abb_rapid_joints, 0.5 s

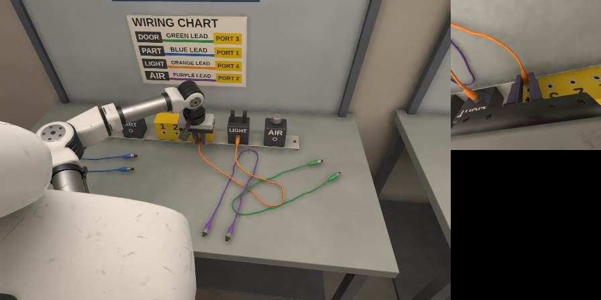R joints -41 101 91 95 89 81 125, 816 -62 58, 20 0 -98, 0 100 0, 13. Torso joints 555. Base. Camera 59 -272 762, 71 11 -70, 13 -99 -3
MoveAbsJ [-41.3,100.7,90.9,95.2,88.9,81.2,125.4], vmax, fine, tool0;
g_MoveTo 13.2;
Set_torso [555.0];
Set_base [0.0,0.0,0.0];

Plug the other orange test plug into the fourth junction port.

MoveAbsJ [-39.9,100.5,91.2,92.1,88.9,81.2,127.1], vmax, fine, tool0;
g_MoveTo 0.3;
Set_base [0.2,0.0,0.0];
